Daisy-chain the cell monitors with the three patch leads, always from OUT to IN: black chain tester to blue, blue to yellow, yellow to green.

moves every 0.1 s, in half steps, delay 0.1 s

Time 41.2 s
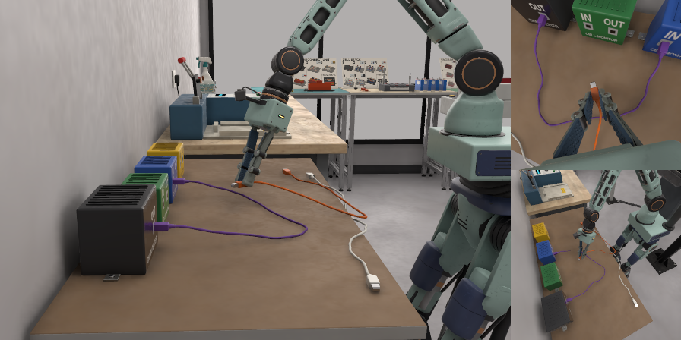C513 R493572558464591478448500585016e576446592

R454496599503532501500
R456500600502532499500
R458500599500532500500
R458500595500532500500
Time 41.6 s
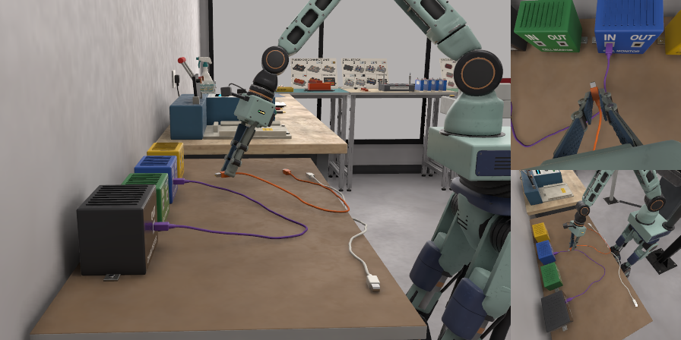C513 R484572577461591486467500594016e575447595

R453504586501532502500
R445512570503528501500
R440520544503522501500
R440524518501516502500
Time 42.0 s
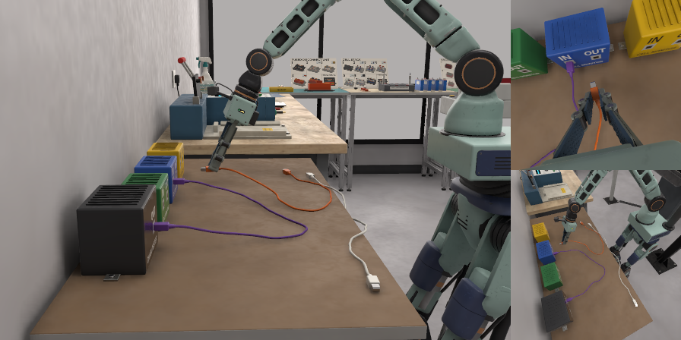C513 R472574596459591496490500600016e568454595

R447518504501510502500
R458510499503506501500
R471504498
R480502498500500500500
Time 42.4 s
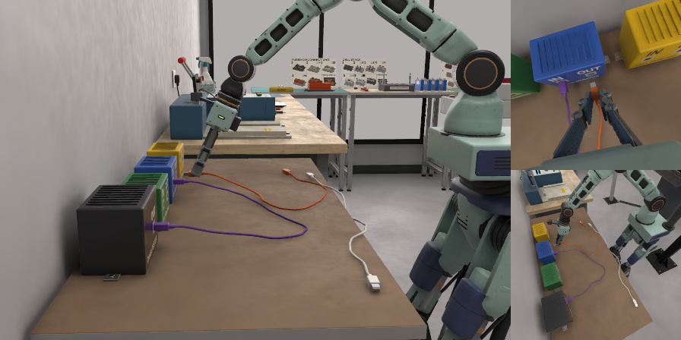C513 R463577596458591499496499600016e563460592

R489502500
R494500501
hold
hold
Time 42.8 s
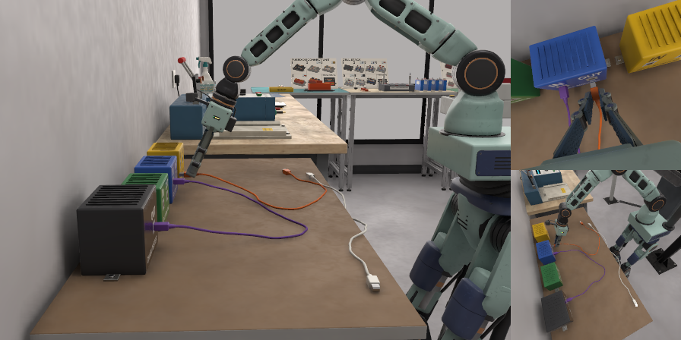C513 R460577596458591499496500600016e561462592

hold
R496500500
R491500500
R488500499
R488502499
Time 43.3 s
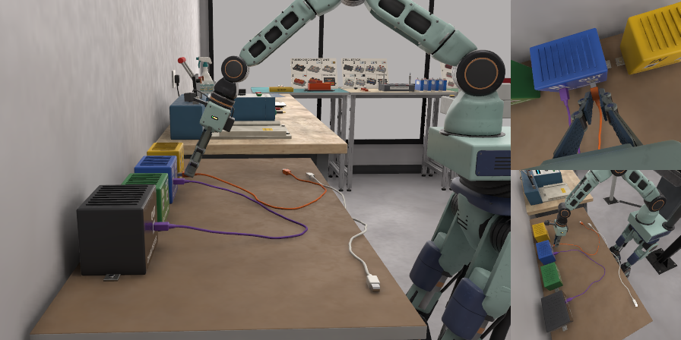C513 R459577596458591499495500600016e560463592

R487500499
R487500499
R490502498499500503500
hold
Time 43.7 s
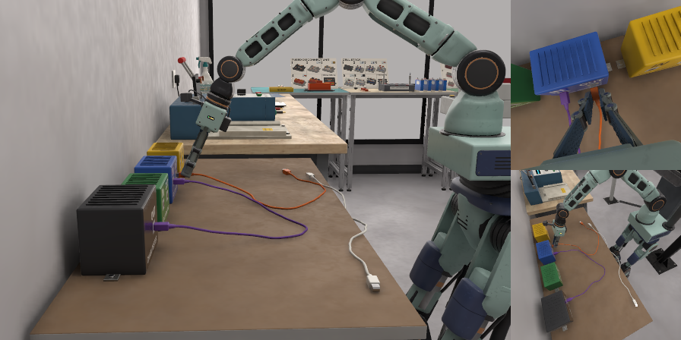C513 R457577596458591498496500600016e559465592

hold
R490500498
R484498498
R480498500
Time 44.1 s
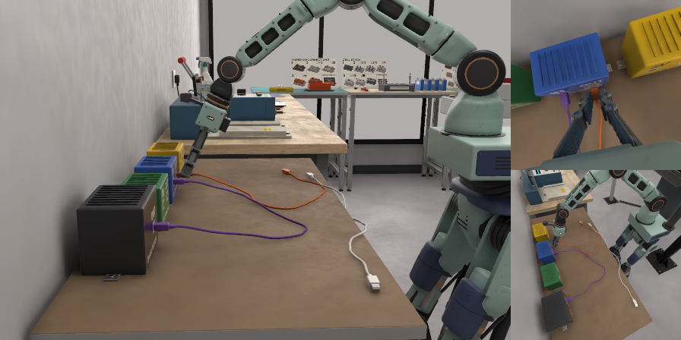C513 R456577596459591498496500600016e558466592

R478498499
R480498500
R487498499
R496498500
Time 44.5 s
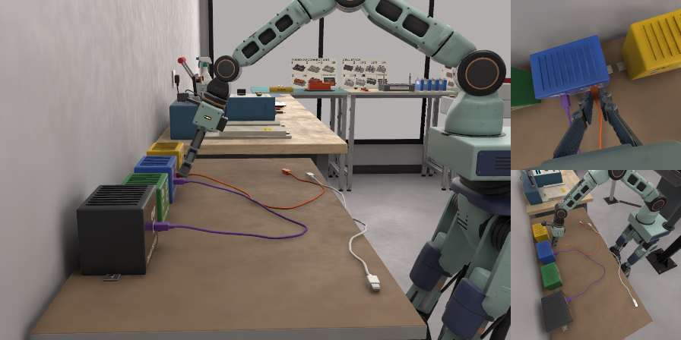C513 R455577596459591498496500600016e558467592

R504498500
R506498499
hold
hold
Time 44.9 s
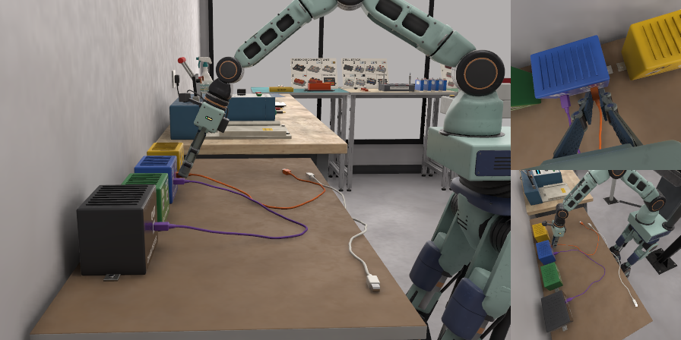C513 R455577596457590498496500600016e559465592

R506498499499500498524
hold
R502498499500500500500
hold
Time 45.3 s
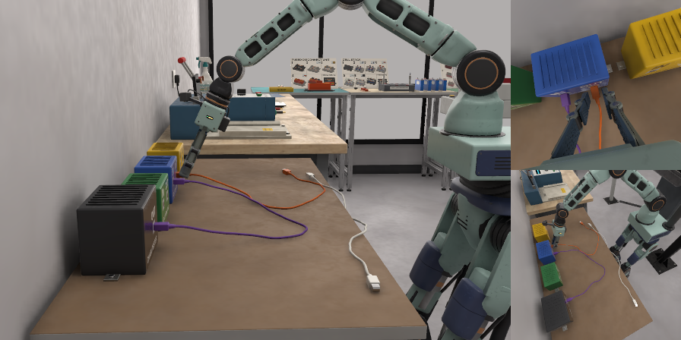C513 R456577596458591498496500600040e559465592

hold
hold
R504490500
R513472499500504500500
R526452504500510500500
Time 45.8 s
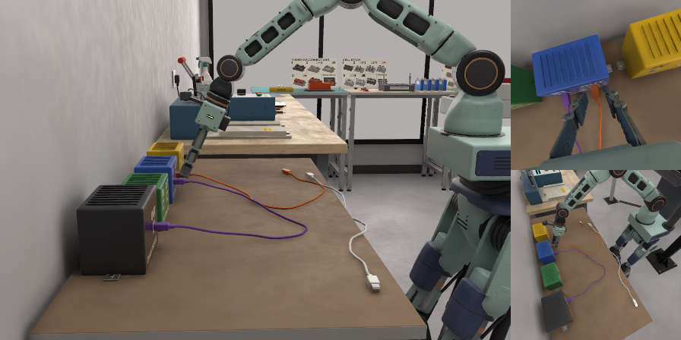C513 R457576596458591498496500600040e559464592

R539442514500516500500e540448491
R552450530500524500500
R564468542500530500500
R568486545499534498500
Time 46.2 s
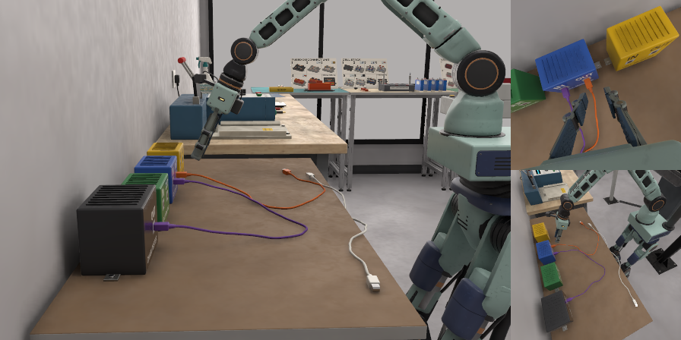C513 R466565600457590504511500599040e567454590

R568496551499536498500
R565498554501536497500
R563500555502536499500
R563500553502536499500
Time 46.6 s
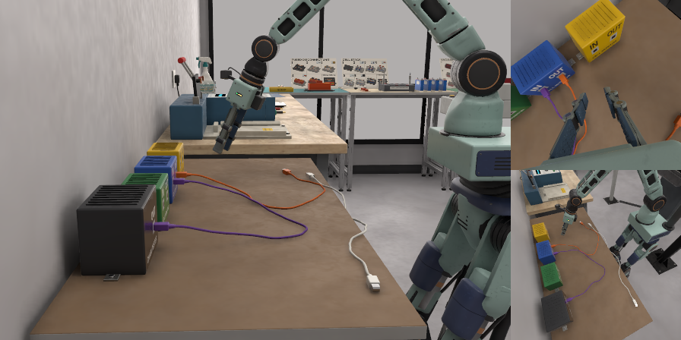C513 R481563612460591515537500593040e575446585

R563500553499536498500
R564502553499536498500
R564500553502536499500
R566500552502536499500
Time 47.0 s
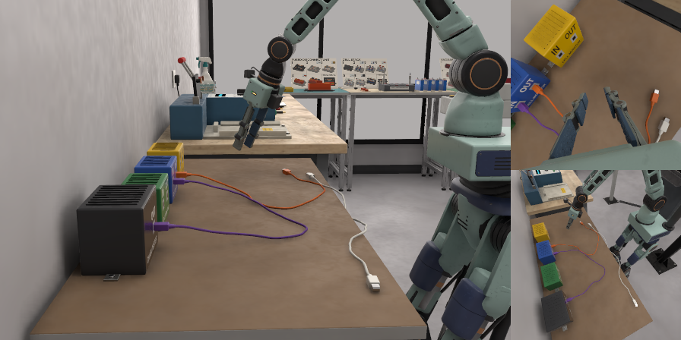C513 R496564623466591525561501579040e579442580

R564502551501536497500
R563504553501536497500
R563508555502536499500
R565516554500534500500
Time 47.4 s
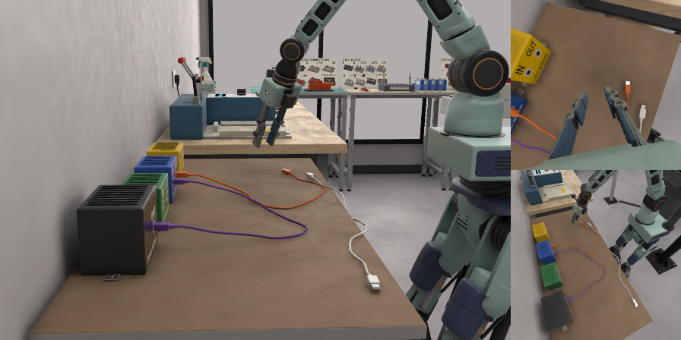C513 R510564635475591534580500560040e581440577

R564528553500534500500
R553534542502528499500
R540536526501518497500
R527530517499512498500
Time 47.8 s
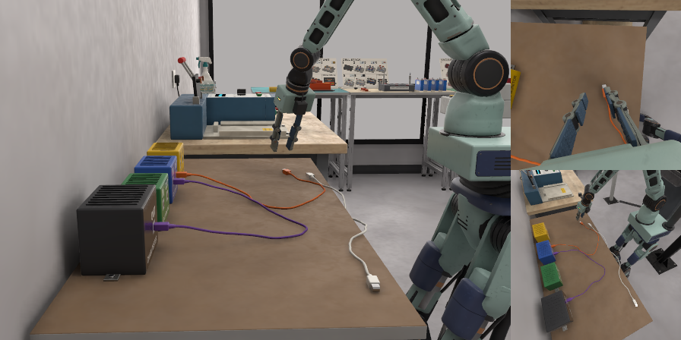C513 R523570645482590539591500540040e579442576

R517520510
R509510505500502500500
hold
R498502501
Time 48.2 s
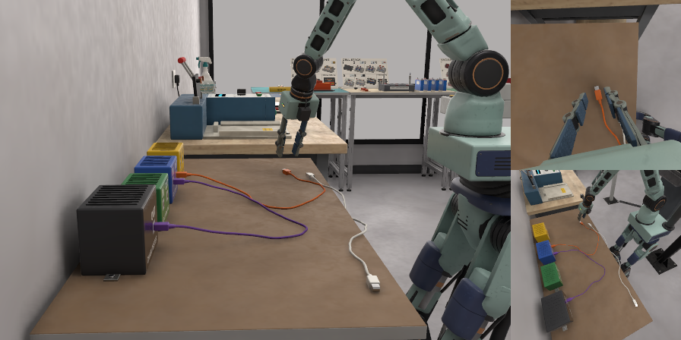C513 R526574647485591539593500536040e576444577

R498500501
R500500500
hold
hold
R500518500500502500492
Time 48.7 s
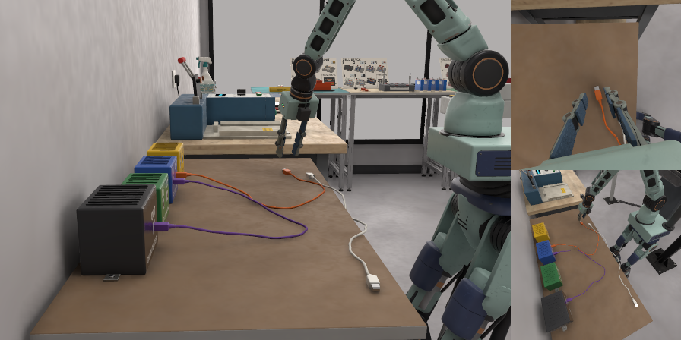C513 R526574647485591539593500536040e576444578

R499536498
R502546499
R504544500500502500500
R505538498
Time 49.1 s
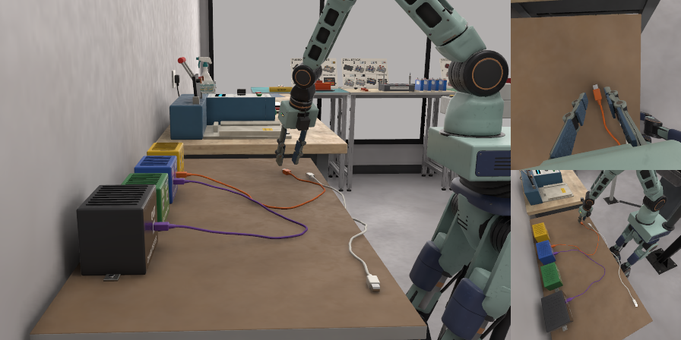C513 R526583647485591539594500535039e570449578

R503532497
R502522499
R503512501
hold
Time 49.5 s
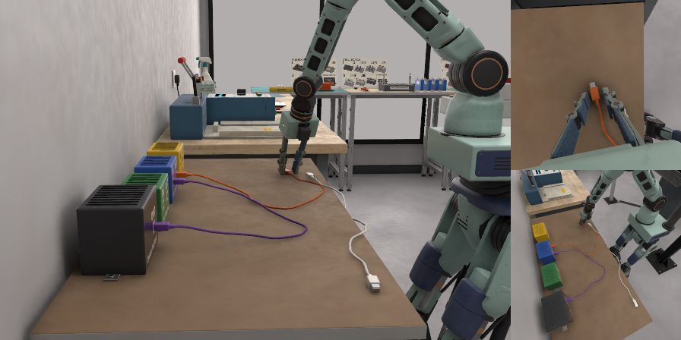C513 R527588647486591539594500535032e567452579

hold
R500502500500500500468
hold
hold
hold
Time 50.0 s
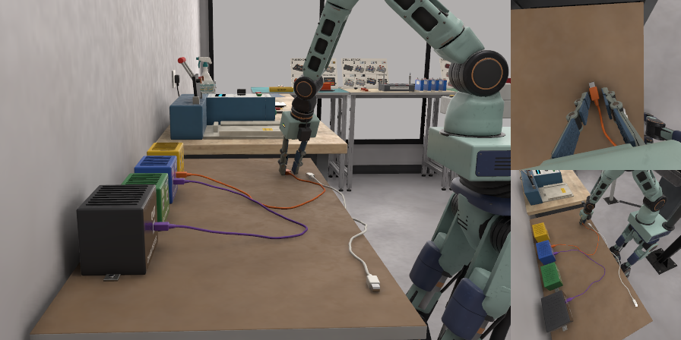C513 R527588647485591539594500535025e567452579

hold
hold
R500498500
R500484500
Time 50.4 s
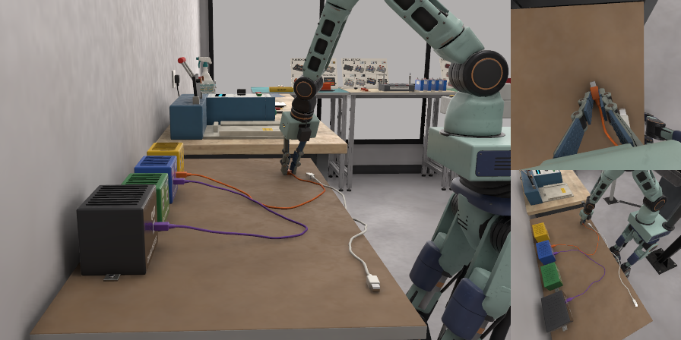C513 R527588647485591539594500535016e567452579

R500468500
R500452500
R501444502
R500450500
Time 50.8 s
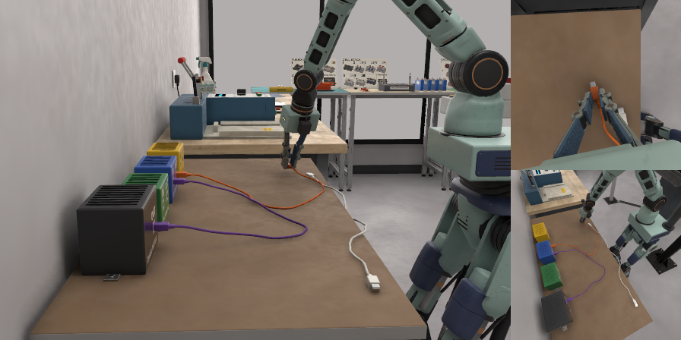C513 R527580647485591539594500535016e573446578

R502464499
R499480498
hold
hold
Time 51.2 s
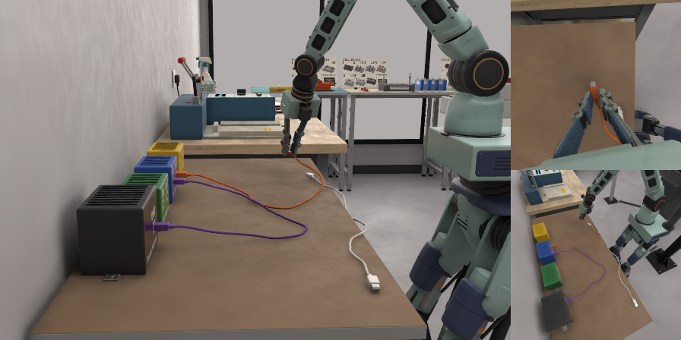C513 R527574646485591539594500535016e577444576

hold
R489500496500494500500
R476500491500486500500
R462502488500478500500
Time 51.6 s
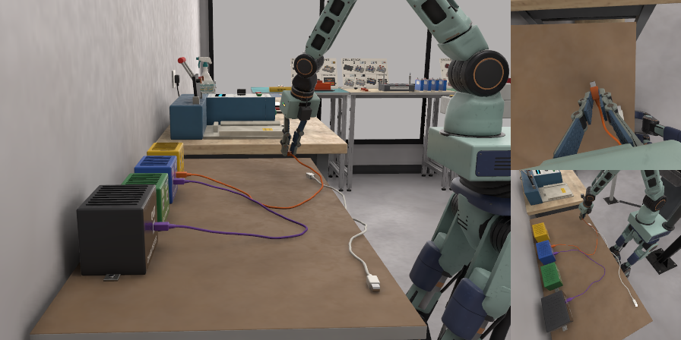C513 R526574646485591539593500536016e576444576

R452502484500470500500
R445500480500466500500
R441496480501464502500
R441494480499464503500
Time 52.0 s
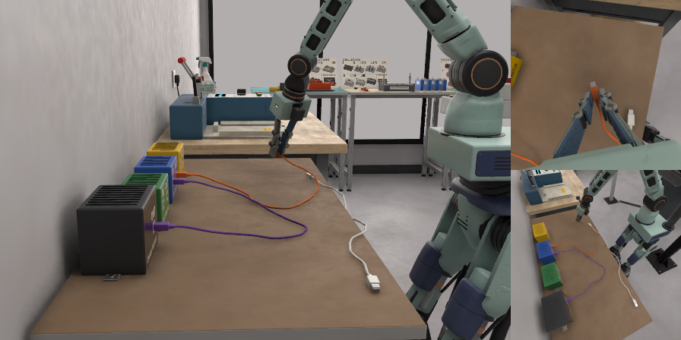C513 R514574642476591535582499558016e576444582

R443494479498464501500
R441496480498462501500
R439500481500462500500
R440498483500464500500
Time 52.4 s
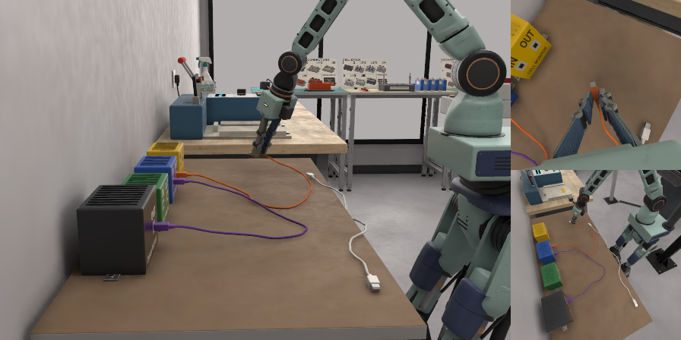C513 R501573638467591527562499578016e576445591

R439498481498464501500
R439498481499462503500
R441500480499462503500
R441500480498464501500
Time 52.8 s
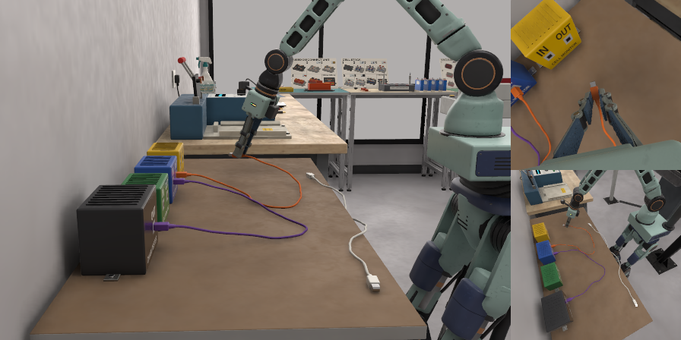C513 R488572634461591516538499593016e575450601

R440502483500464500500
R439504485501464502500
R439508485499466503500
R443514490498472501500
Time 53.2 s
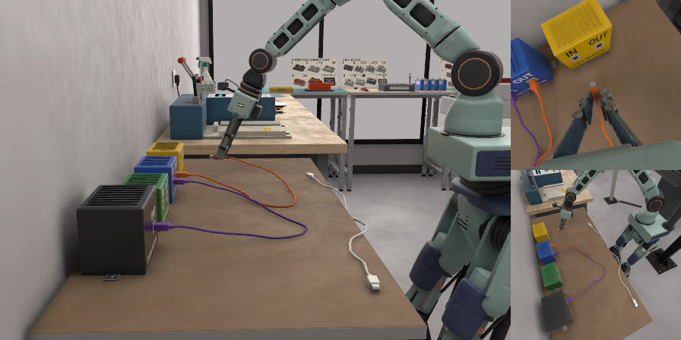C513 R476573630459591507514499599016e572456609

R447520495498478501500
R452516495501486502500
R461510495501492502500
R472504495
